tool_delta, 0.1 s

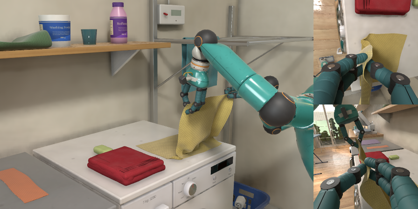R 276 256 1243, -83 9 -55, -55 0 83, 0, tips 0 -6 146, 12 6 147, -12 7 148. L 109 268 1088, -18 96 21, -64 -28 72, 0, tips 0 6 147, 12 -5 147, -12 -5 148. Camera 1317, 0 23 97, 100 0 0

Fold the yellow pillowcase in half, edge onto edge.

R523498497501501492500t500516492i500488494m500487494 L500504476491500501500t500483491i500511495m500514493
